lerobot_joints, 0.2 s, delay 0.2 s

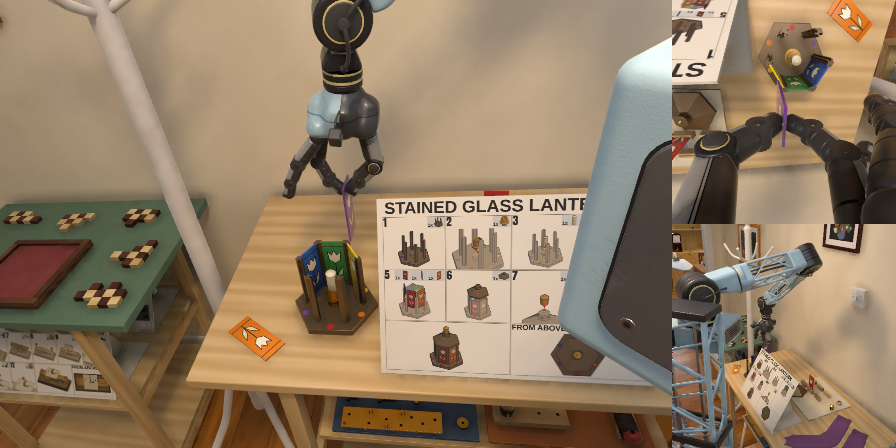R joints 45 76 51 106 91 -45 -165, 705 -65 264, 8 6 -100, 74 67 10, 0, tips 0 -12 175, 30 95 176, 0 9 178, -30 102 174. Torso joints 887. Camera 143 308 680, 69 -42 -60, -59 -79 -13
{"j1.pos": 45.0, "j2.pos": 76.1, "j3.pos": 51.2, "j4.pos": 105.9, "j5.pos": 90.9, "j6.pos": -44.5, "j7.pos": -165.2, "grip.pos": 0, "thumb_x.pos": 0.0, "thumb_y.pos": -12.4, "thumb_z.pos": 175.2, "index_x.pos": 30.3, "index_y.pos": 95.1, "index_z.pos": 176.2, "middle_x.pos": 0.0, "middle_y.pos": 8.7, "middle_z.pos": 177.5, "ring_x.pos": -30.3, "ring_y.pos": 102.5, "ring_z.pos": 173.7, "t1.pos": 886.9}

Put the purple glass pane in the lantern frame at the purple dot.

{"j1.pos": 41.7, "j2.pos": 75.0, "j3.pos": 49.6, "j4.pos": 105.7, "j5.pos": 88.7, "j6.pos": -44.8, "j7.pos": -131.5, "grip.pos": 0, "thumb_x.pos": 0.0, "thumb_y.pos": -1.6, "thumb_z.pos": 170.5, "index_x.pos": 30.3, "index_y.pos": 95.3, "index_z.pos": 176.1, "middle_x.pos": 0.0, "middle_y.pos": -7.6, "middle_z.pos": 169.2, "ring_x.pos": -30.3, "ring_y.pos": 107.4, "ring_z.pos": 170.4, "t1.pos": 886.9}
